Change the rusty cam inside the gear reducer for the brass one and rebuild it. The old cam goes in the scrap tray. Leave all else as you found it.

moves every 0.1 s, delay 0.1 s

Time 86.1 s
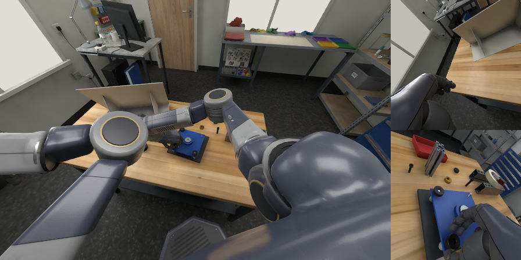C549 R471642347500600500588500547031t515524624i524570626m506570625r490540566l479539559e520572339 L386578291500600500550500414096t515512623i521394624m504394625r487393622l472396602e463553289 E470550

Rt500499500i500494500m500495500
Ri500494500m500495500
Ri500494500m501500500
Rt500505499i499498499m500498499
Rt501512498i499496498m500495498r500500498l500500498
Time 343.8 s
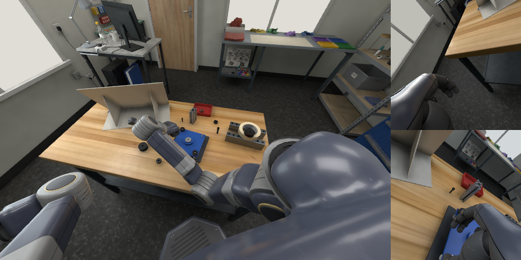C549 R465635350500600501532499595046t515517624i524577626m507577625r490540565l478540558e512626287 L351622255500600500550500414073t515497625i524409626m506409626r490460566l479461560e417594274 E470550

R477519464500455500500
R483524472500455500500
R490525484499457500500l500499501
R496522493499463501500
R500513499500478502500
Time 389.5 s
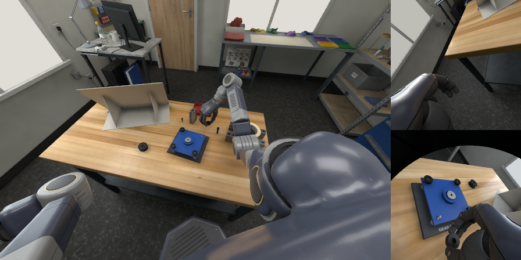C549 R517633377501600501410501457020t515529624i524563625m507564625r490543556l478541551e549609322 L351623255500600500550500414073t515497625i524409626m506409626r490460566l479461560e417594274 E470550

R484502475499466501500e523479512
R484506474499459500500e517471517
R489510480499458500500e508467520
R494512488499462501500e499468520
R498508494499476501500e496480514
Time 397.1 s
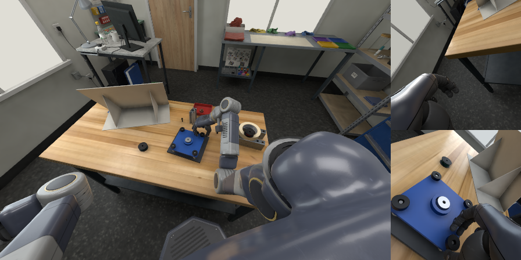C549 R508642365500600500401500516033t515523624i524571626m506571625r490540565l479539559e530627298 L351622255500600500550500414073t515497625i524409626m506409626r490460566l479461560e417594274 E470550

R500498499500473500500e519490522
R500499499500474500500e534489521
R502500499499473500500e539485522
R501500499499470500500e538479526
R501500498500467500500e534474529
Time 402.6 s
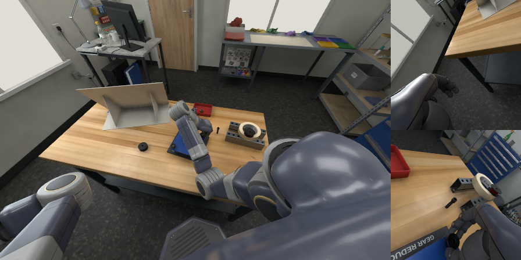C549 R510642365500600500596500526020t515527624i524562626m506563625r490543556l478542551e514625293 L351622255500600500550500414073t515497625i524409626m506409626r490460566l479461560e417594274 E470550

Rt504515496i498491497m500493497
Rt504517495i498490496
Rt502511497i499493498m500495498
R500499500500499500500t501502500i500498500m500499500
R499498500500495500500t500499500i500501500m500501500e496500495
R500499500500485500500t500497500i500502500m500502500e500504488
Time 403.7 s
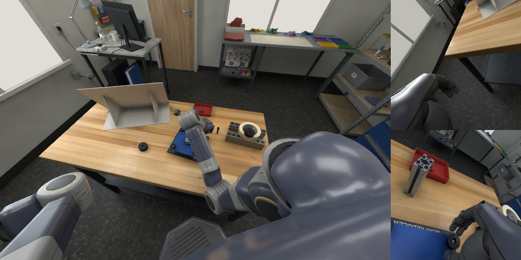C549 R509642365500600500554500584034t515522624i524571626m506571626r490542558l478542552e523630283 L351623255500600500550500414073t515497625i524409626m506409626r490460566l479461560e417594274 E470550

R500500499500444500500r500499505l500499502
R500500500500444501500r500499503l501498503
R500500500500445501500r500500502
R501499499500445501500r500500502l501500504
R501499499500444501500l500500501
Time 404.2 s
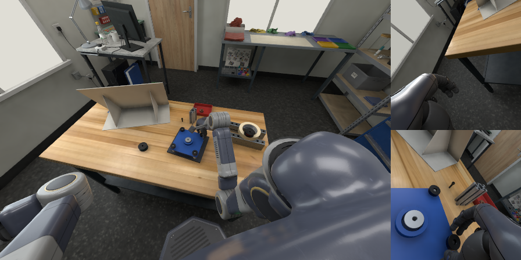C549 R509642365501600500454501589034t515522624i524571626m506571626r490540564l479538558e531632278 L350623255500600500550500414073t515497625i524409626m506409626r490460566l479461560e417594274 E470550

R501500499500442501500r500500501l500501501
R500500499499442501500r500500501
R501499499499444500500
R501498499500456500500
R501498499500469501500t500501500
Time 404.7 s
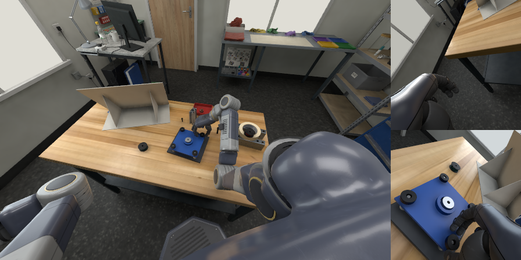C549 R508642365501600501400501504034t515522624i524571626m506571626r490540566l479539559e530626299 L351622255500600500550500414073t515497625i524409626m506409626r490460566l479461560e417594274 E470550

R500498499500474501500e520490521
R500499499500475500500e535490520
R502500499499475500500e539486521
R501500499499471500500e537480525
R501500498500467500500e533473529
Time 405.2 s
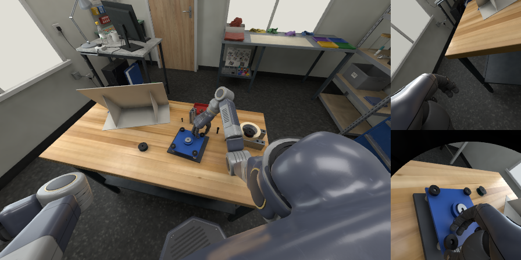C549 R508642365500600500411500454033t515523624i524571626m506571626r490540566l479539559e542620311 L351623255500600500550500414073t515497625i524409626m506409626r490460566l479461560e416594274 E470550

R501500498500465500500e528467530
R501500498500460500500e521459534
R501500498499455500500e512452537
R502500499499466500500e504461528
R501499499500485500500
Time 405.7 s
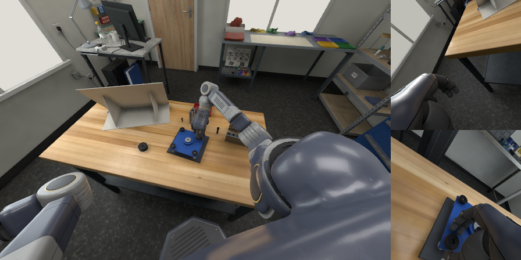C549 R509642364500600500465500406033t515523624i524571626m506571626r490540566l479539559e556600328 L351622255500600500550500414073t515497625i524409626m506409626r490460566l479461560e417593274 E470550

hold
hold
hold
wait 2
R499500499
hold
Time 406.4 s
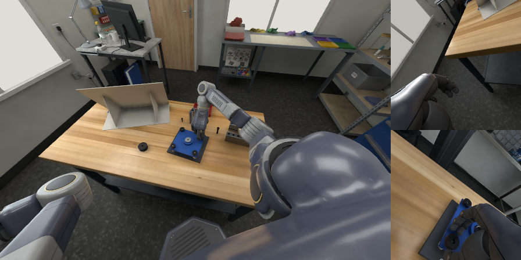C549 R509642364500600500471500404033t515523624i524571626m506571626r490540566l479539559e556596330 L351622255500600500550500414073t515497625i524409626m506409626r490460566l479461560e417594274 E470550

hold
R500500499t500501500i500497500m500499500
Rt500505500i500493500m500494500
hold
Rt500500499i500493500m500494500
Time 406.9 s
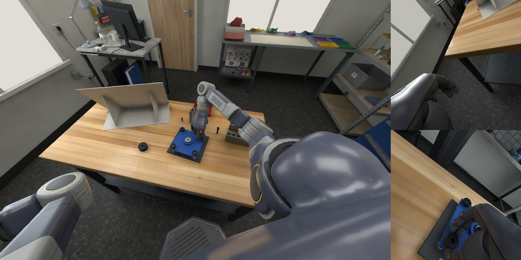C549 R508642364500600500471500404028t515525625i524567626m506568626r490540566l479539559e556596330 L351622255500600500550500414073t515497625i524409626m506409626r490460566l479461560e417594274 E470550

Rt500499500i500493500m500494500
Ri500498499m500494500
Rm500494500
hold
Rt501508499i499493499m500497498r500500499
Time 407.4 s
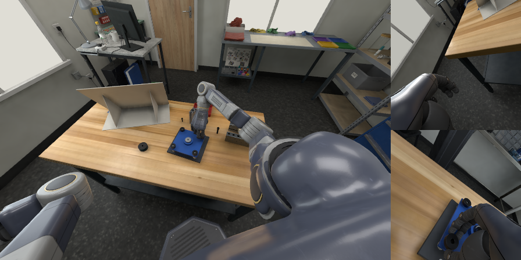C549 R508642364500600500471500404024t515523625i524563626m506560626r490540566l479539559e556596331 L351622255500600500550500414073t515497625i524409626m506409626r490460566l479461560e417594274 E470550

Rt501514497i499490498m500495497r500500497l500500497
Rt502519495i498488497m500492495
R501499499500512500500t501515496i498490497m500493496r500500497e508501497
R501499499500532500500r500500497l501501498
R501500499500546500500t502512497m500494498l501501498
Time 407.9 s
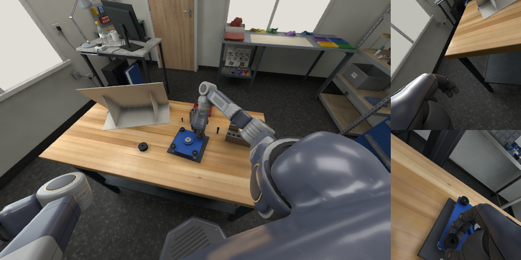C549 R508642364501600500459500409020t514526624i524562626m506560625r490540563l479539556e558597330 L351623255500600500550500414073t515497625i524409626m506409626r490460566l479461560e417594274 E470550

R501500499500553500500t503515496r500500497l501501498e525529467
R500500499501556500500t504517496i498490497m499492497r500500497l500500498
R500500499501556501500t505518495l500500498
R500500499500556501500r500501497l500500498
R500500498500556500500t506518495l500501498e498530454
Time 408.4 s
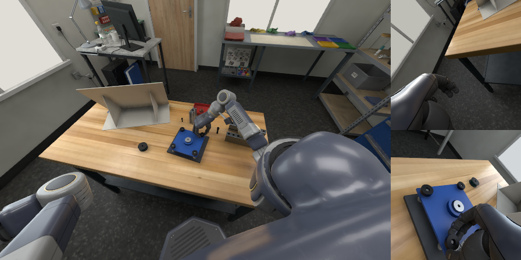C549 R508642365500600500401500486020t513525624i524561626m505560625r490540559l479540553e569612311 L351622255500600500550500414073t515497625i524409626m506409626r490460566l479461560e416594274 E470550

R500500498500556500500
R500499498500556500500
R499499497500556500500i498490497r499502499
R499499497500556500500
R499499497500556500500
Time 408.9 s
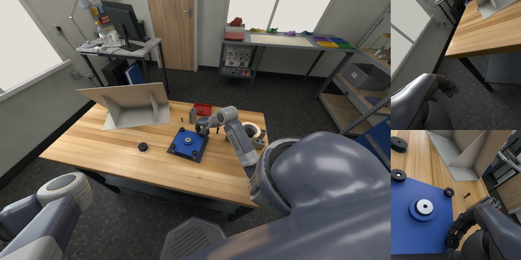C549 R509642365500600500439501580020t513526624i524561626m505560625r490542556l478541551e562627289 L350622255500600500550500414073t515497625i524409626m506409626r490460566l479461560e416594274 E470550

R498500497500556500500e482504501
R498500497501556500500
R498499497501556499500
R498499497500548499500
R497499498500535500500e487490530
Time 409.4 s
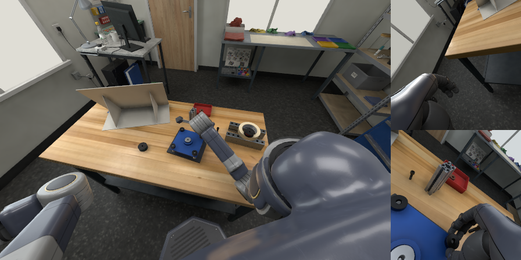C549 R509643365500600500538500593020t513526624i524562626m505560626r490542556l478541551e551629291 L350622255500600500550500414073t515497625i524409626m506409626r490460566l479461560e416594274 E470550

R497499498500527500500
R498499498500525500500
R497498499500523500500t506516496i498488496e474498510
R497498499500519500500e462504495
R497498499500515500500e459505487
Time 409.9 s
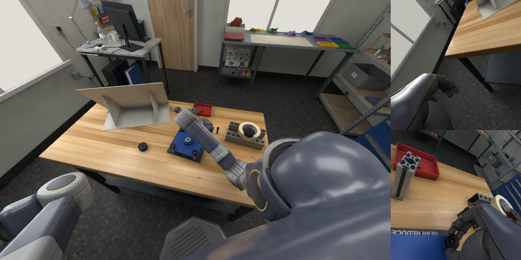C549 R509642365500600500578500563020t514526624i524561626m505561626r490542556l478541551e542625301 L350622255500600500550500414073t515497625i524409626m506409626r490460566l479461560e416594274 E470550

R497499499500513500500m500490495e462502487
R497499499500513500500e466499490
R498499499500512500500e468497492
R497499499500512500500e470496494
R497498499501513500500e472494496
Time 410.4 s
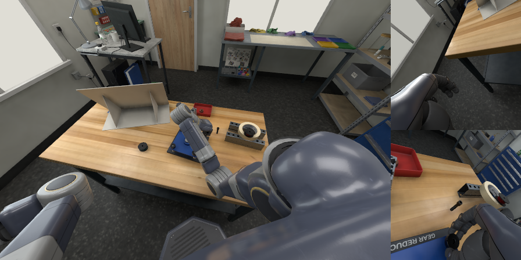C549 R509643365500600500591500541020t515526624i524561626m505561625r490542556l478541551e524627295 L350622255500600500550500414073t515497625i524409626m506409626r490460566l479461560e416594274 E470550

R497499499501513500500e474492497
R497499499500509500500e479493498
R497499499500504501500
hold
hold
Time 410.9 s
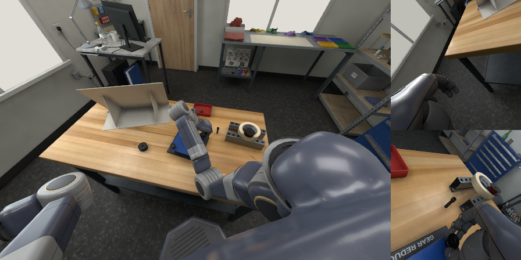C549 R509643365500600500597500526020t515527624i524562626m505561625r490542556l478541551e513624293 L350623255500600500550500414073t515497625i524409626m506409626r490460566l479461560e417594274 E470550

R497499500500498500500t502508498i499494498m500495498
R497499500500496500500t499500500i500499500m500499500e496500497
R497499500500487500500t500498500i500501500m500501500e499503490
R498499500500475500500t500497500i500502500m500502500
R498499500500460500500t501496500i499503499m500503499
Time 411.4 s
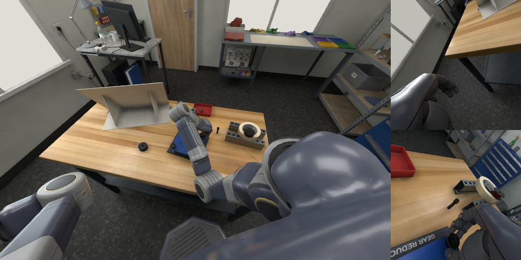C549 R509642365500600500592500539024t514525624i525564627m505564626r490542556l478541551e513625291 L351623255500600500550500414073t515497625i524409626m506409626r490460566l479461560e417594274 E470550

R499500499500448500500t500495500i499509499m500507499r500499502l500499502
R500500498500443501500t500498500i500507499m501507498r501497503l500499504
R500499499500443500500t500501500m501505499r500499506l500499503
R500499499500444500500i500500499m501501500r500499504l501499505
R500500499500444501500i500499500
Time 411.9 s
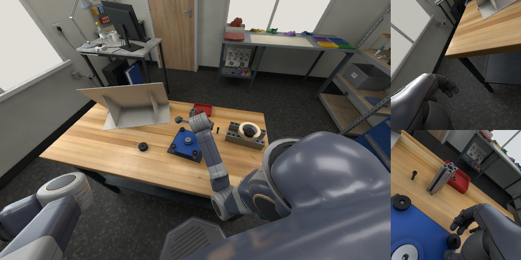C549 R508642365501600499519500598035t515522624i524572625m506572625r490540561l478540555e528632279 L351623255500600500550500414073t515497625i524409626m506409626r490460566l479461560e417594274 E470550

R501500499500445501500r500500502l501499504
R501499500500445501500m500499500r500500502l500500502
R500500500500444501500r500500502
R500500499500443501500r500500502
R501499499500442501500r500500502
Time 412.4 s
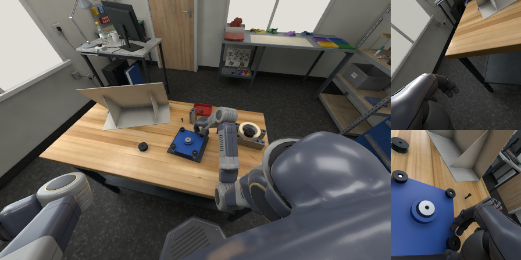C549 R508643365501600500424501565033t515523624i524571625m506571625r490540564l478539559e531631284 L350623255500600500550500414073t515497625i524409626m506409626r490460566l479461560e417594274 E470550

R501499499500442501500
R501499499500453500500
R501498499499466500500
R500498499499472500500e517489523
R500498499500474500500e532490521
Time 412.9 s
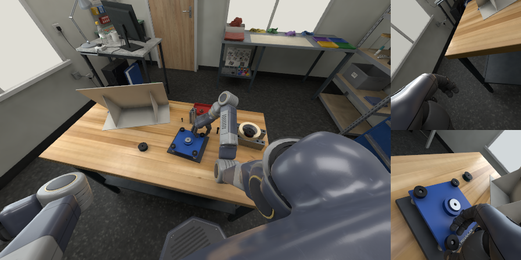C549 R508642365500600501401500484034t515522624i524571625m506571625r490540566l478539559e531624303 L351623255500600500550500414073t515497625i524409626m506409626r490460566l479461560e417594274 E470550

R501500498500474500500t500502500e538487522
R501500499499470500500e538480526
R501500499499467500500e534473530
R501500498500465500500e528467531
R500500498500460500500e522459534
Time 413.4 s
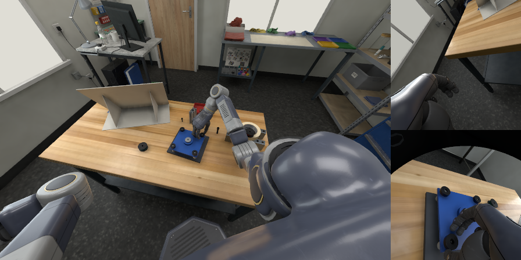C549 R508642364500600500426501433033t515523624i524571625m506571625r490540566l478539559e549615317 L350622255500600500550500414073t515497625i524409626m506409626r490460566l479461560e416594274 E470550

R501500498499455500500e513451537
R502500498499466500500t499500500e504461527
R501499499500485500500t500499500
hold
hold
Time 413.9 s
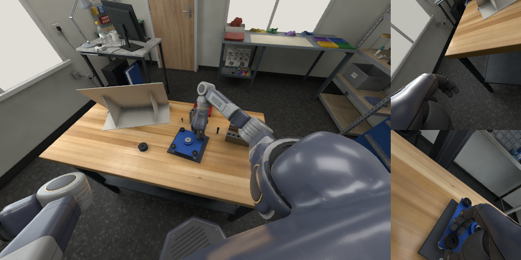C549 R509642364500600500472501404033t515523624i524571625m506571625r490540566l478539559e556596330 L351623255500600500550500414073t515497625i524409626m506409626r490460566l479461560e417594274 E470550

Rt500505500i500495500m500495500
Rt500505500
Rt500505500i500495500m500495500
Rt500499500i500495500m500495500
Ri500495500m500495500
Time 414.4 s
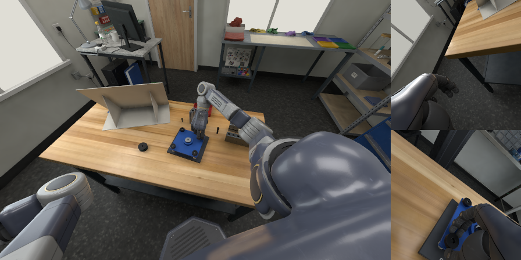C549 R508642364500600500471501404025t515526625i524565625m506565625r490540566l478539559e556596330 L351623255500600500550500414073t515497625i524409626m506409626r490460566l479461560e417594274 E470550

Ri500499500m500495500
Rm500495500
Rt500505499i499497499m500499499
Rt501511498i499494499m500497498r500500498l501500498
Rt501516496i499491498m500494497r500500497
R501499499500504501500t501512497i499493498m500494498r500500497l501500497
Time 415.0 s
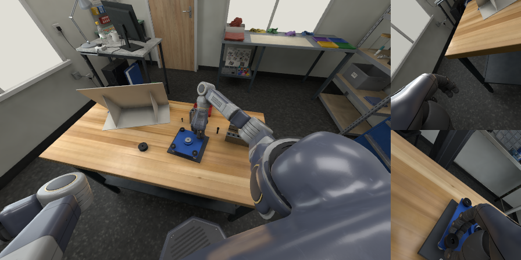C549 R508642364500600500471501404022t515526624i524563626m506561625r490540565l479539558e556597330 L351623255500600500550500414073t515497625i524409626m506409626r490460566l479461560e417594274 E470550

R500499499500522501500t501512498i499492498r500500497e513507492
R500500499500540500500r500500497l500500498
R500500499500550500500t502512497r500500497l500500498
R500500499500554500500t503514497r500500497l500500498e523530464
R500500499500555500500t504516496m500494497r500501497l500501498
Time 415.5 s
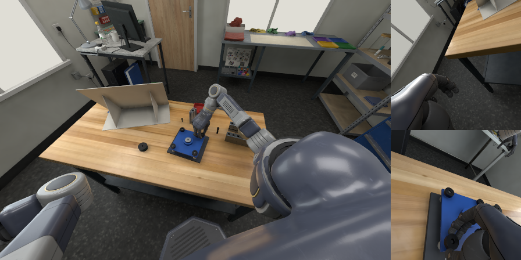C549 R508642364500600500421500439021t513525624i524562626m506561625r490540560l479540555e564604322 L351622255500600500550500414073t515497625i524409626m506409626r490460566l479461560e416594274 E470550

R500500498500555500500t504518495i498492497m499493497l500501498
R500500498500556500500m499492497r500501498l500501498
R500500498500556500500t505518495r500501498l500501498
R499500498501555500500i498491497
R499500498501555500500e479523463
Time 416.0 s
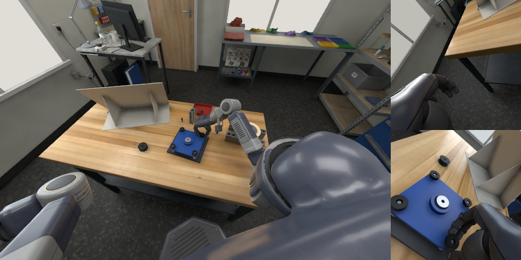C549 R508642365500600500408500539020t513526624i524562625m506561625r490541557l478541552e567621298 L350622255500600500550500414073t515497625i524409626m506409626r490460566l479461560e416594274 E470550

R499500498500556500500r499502499
R498500498500555500500
R498500497500555499500
R498500497500555499500
R498500497500555499500e488494527
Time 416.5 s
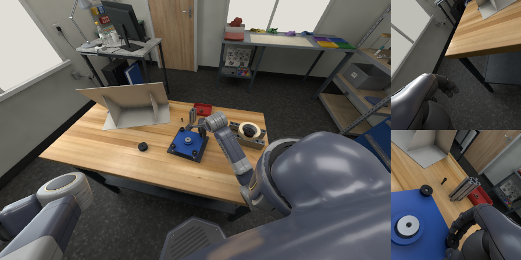C549 R509642365499600500488500599020t513526624i524562625m505561625r490543556l478542551e554630285 L350622255500600500550500414073t515497625i524409626m506409626r490460566l479461560e416594274 E470550

R498499498500553499500
R498499498500543499500
R498499498500533499500
R498499498500528499500
R497498499500526500500e476495514
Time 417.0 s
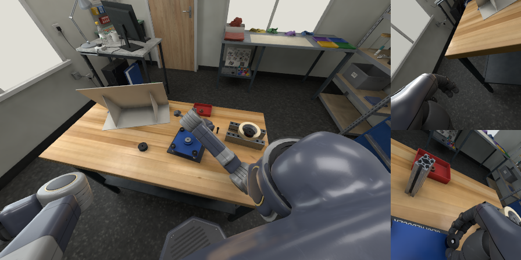C549 R509643365499600500565500576020t514527624i524562625m505561626r490543556l478542551e547627298 L350622255500600500550500414073t515497625i524409626m506409626r490460566l479461560e416594274 E470550

R497498499500520500500e464502498
R497498499500515499500e459505488
R498499499500513499500e462502488
R498499499499512500500e466499490
R498499499499512500500e468497493
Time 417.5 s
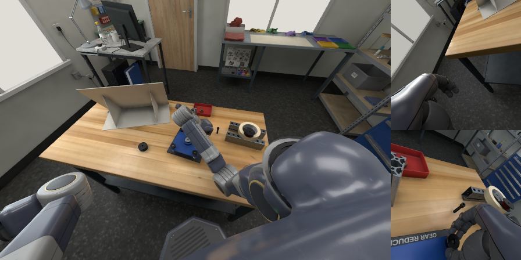C549 R509642365500600501587500550020t514527624i524562625m505562626r490543556l478542551e531627297 L350622255500600500550500414073t515497625i524409626m506409626r490460566l479461560e417594274 E470550

R498499499500512499500e470496494
R497499499500512499500e472494496
R498499499500512500500e474492497
R498499499500509500500e479493498
R497499499499504500500
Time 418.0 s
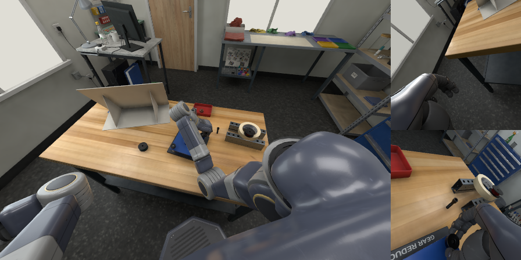C549 R510643365500600501596500528020t514527624i524562625m505562626r490543556l478542551e516625293 L351623255500600500550500414073t515497625i524409626m506409626r490460566l479461560e417594274 E470550

R497499499499501500500
hold
hold
R498499499500498500500t503509498i499494498m500495497
R498499499500495500500t500501500i500499500m500499500e496500496
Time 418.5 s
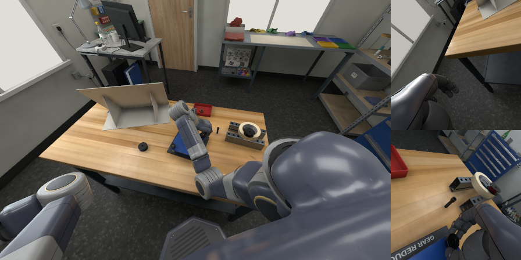C549 R509643365500600500597500525020t515527624i524562625m505562626r490543556l478542551e513624293 L351623255500600500550500414073t515497625i524409626m506409626r490460566l479461560e417594274 E470550

R497499499500486500500t500499500i500501500m500501500e499503489
R497499499499475500500t500498500i500503500m500503500
R498500499499460500500t500496500i500503500m500503500
R499500500500448500500t500495500i500506500m500507500r500499502l500500501
R500500499500443500500t500498500m501507499r500498504
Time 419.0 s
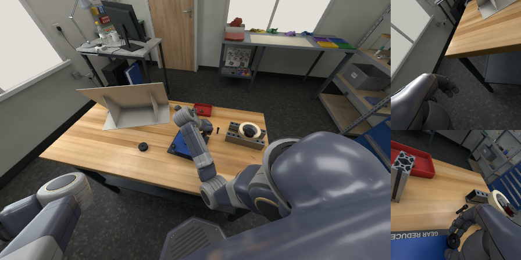C549 R509643365500600500574500567028t515523624i524566626m505566626r490543556l478542551e518628286 L351623255500600500550500414073t515497625i524409626m506409626r490460566l479461560e417594274 E470550

R500499499500442500500m501505499r500499503l501498505
R499499499500443500500t500501500m501501499r500499506l500499503
R500500499500444500500m500499500l501498505
R500500499500445501500r500500504l501499504
R500500499500445501500m500499500r500500502l501499503
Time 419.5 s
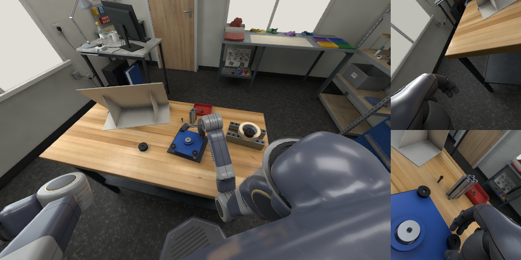C549 R508643365501600499477501597034t515522624i524571626m506572625r490541563l478539557e531633277 L350623255500600500550500414073t515497625i524409626m506409626r490460566l479461560e417594274 E470550

R500500499500444501500r500500502l500500502
R500500500500443501500
R501499500500442501500
R501499499499442500500
R501499498499453500500
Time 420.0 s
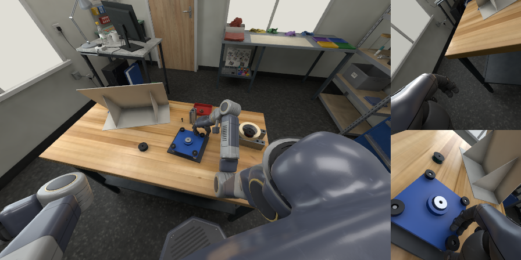C549 R508643365500600501404500527034t515522624i524571626m506571625r490541565l478539559e530629292 L350623255500600500550500414073t515497625i524409626m506409626r490460566l479461560e417594274 E470550

R501498499499466501500t501501500
R500498499500473501500e515490522
R500499499500475500500t500501500e530491521
R501500498499474499500e537487522
R500499499499471500500e537481525
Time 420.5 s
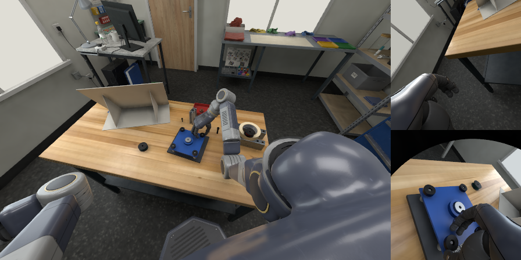C549 R508642365500600501406500465034t515522624i524571626m506571625r490541566l478539559e537622308 L351622255500600500550500414073t515497625i524409626m506409626r490460566l479461560e417594274 E470550

R500500499500468500500e534475528
R501500498500466500500e528470529
R501500498500462500500e522461533
R501500498499456500500e515453536
R502500499499463500500e506458530
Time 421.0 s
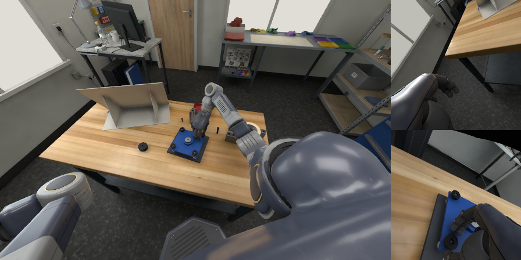C549 R508643364500600501448501415033t515523624i524571626m506571625r490541566l478539559e554607323 L351622255500600500550500414073t515497625i524409626m506409626r490460566l479461560e416594274 E470550

R501499499499481500500
hold
hold
hold
Rt500505500i500493499m500495500
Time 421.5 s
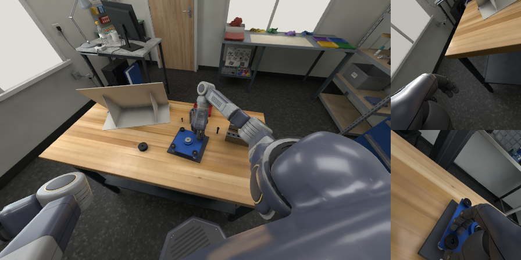C549 R508642364500600500472500404033t515523624i524571626m506571625r490541566l478539559e556596330 L351622255500600500550500414073t515497625i524409626m506409626r490460566l479461560e417594274 E470550

hold
Rt500505500i500494500m500495500
Rt500499500i500496500m500495500
Ri500498500m500495500
Ri499500500m500495500
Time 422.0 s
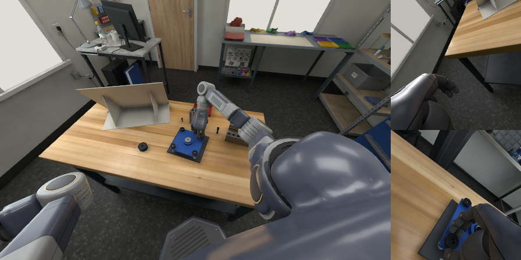C549 R508642364500600500471500404024t515525625i524564626m506564625r490541566l478539559e556596330 L351622255500600500550500414073t515497625i524409626m506409626r490460566l479461560e416594274 E470550

Rm500495500
Rt500504499i500498499m500499499
Rt501509498i500496499m500498498r500500499l501500499
Rt501509498i500496499r500500497l501500497
R501499499501509500500t501509498i499496499m500497498e509498499
R500499499501529500500r500500497l501500497e527498492
R500500499500546501500i499495499m500497499r500500497l501501498
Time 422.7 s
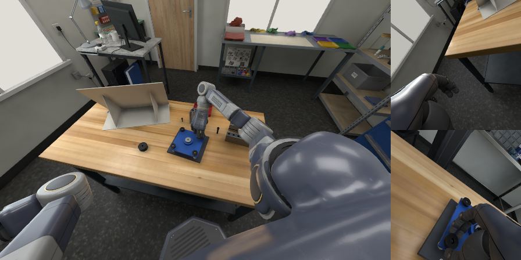C549 R508642364501600500466500406022t515526624i524563625m506561625r490541563l479539557e557596330 L351622255500600500550500414073t515497625i524409626m506409626r490460566l479461560e417594274 E470550

R501500498500554501500t502509498l501501498e532525467
R500500498500558500500t503511498i499495499m500496499r500500497l500500498
R500500498500559500500t504512498l500500498
R500500498500559501500r500501497l500500498
R500500498500559500500l500501498
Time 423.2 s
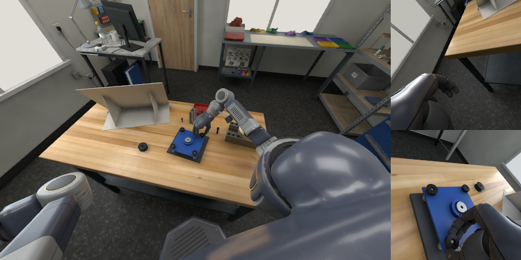C549 R508643365501600500403501477021t513526624i523562625m507561625r490541559l479540554e573609312 L351622255500600500550500414073t515497625i524409626m506409626r490460566l479461560e416594274 E470550

R499500498500558500500t505512497i499495498r500501498
R499500498501558500500
R499499497501559500500
R498499497500559500500t506512497m499495498r500501499l500501499
R498499497500558500500
